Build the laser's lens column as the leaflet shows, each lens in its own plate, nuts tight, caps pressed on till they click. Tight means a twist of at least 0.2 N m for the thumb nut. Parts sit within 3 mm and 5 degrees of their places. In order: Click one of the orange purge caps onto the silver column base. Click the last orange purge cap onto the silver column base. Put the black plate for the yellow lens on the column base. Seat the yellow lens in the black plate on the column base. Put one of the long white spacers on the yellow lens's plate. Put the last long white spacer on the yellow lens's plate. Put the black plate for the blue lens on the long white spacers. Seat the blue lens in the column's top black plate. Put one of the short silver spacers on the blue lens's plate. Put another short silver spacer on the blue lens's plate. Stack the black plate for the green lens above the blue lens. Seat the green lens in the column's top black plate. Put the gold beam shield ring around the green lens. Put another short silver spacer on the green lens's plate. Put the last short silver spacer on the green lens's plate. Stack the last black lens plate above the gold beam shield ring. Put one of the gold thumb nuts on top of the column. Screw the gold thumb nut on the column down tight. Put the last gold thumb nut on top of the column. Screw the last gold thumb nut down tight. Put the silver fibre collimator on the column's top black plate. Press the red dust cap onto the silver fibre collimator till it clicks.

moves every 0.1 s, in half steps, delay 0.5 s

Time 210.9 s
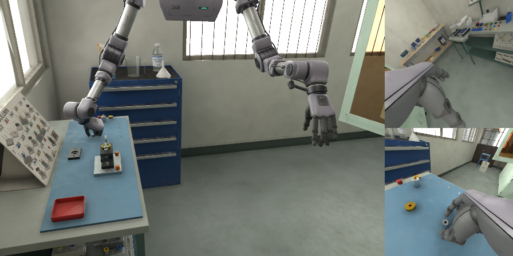C524 R378669601473591532585507552017t515524624i522568626m505544574r489540566l473538559e408571615 L605607486500600500499500600096t515512623i526395624m505394625r484394622l460398603e585564588

hold
Rt499504500i499495500
Ri499495500
Rt500503500i500495500
Rt500503500i499494500
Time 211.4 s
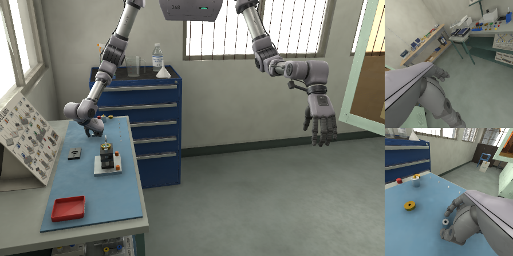C524 R378669601473591532585507552014t516526624i522566626m505544574r489540566l473538559e408571616 L605607486500600500499500600096t515512623i526395624m505394625r484394622l460398603e585564588

Rt500504500i499494500
Ri499494500
Rt501502500i500496499
Rt501507498i499492496m500500498r500500499l500500499
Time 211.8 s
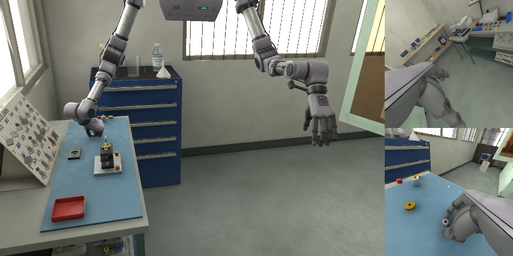C524 R378669601473591532585507552007t515530624i522560626m505544574r489540566l473538559e408571616 L605607486500600500499500600096t515512623i526395624m505394625r484394622l460398603e585564588

Rt501513496i499487494m500500497r500500497l500500497
Rt502514495i499486494m500500497
Rt502515495m500500497r500500497
Rm500500497r500500497l500500498
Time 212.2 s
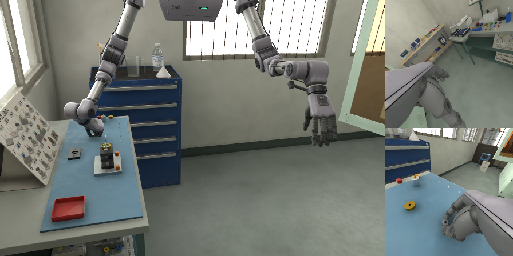C524 R378669601473591532585507552004t515531625i521556627m505544574r489540566l473538559e408571616 L605607486500600500499500600096t515512623i526395624m505394625r484394622l460398603e585564588

Ri499486494m500500497l500500498
Rt503513496i499485494m500500497r500500497l500500498
R500494500m500500497r500501497l500501498
R500482500
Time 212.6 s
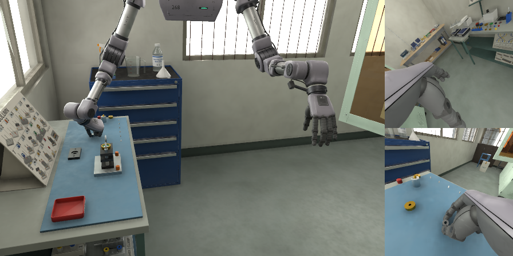C524 R378669601472591532585507552002t514533624i521555625m505544571r489540563l473538556e408571616 L605607486500600500499500600096t515512623i526395624m505394625r484394622l460398603e585564588

R500474500500510500500m500500497r500501498l500501498
R500468500500524500500
R499468494500534500500t504514496m500501498r500501498l500501498
R501468490500538500500
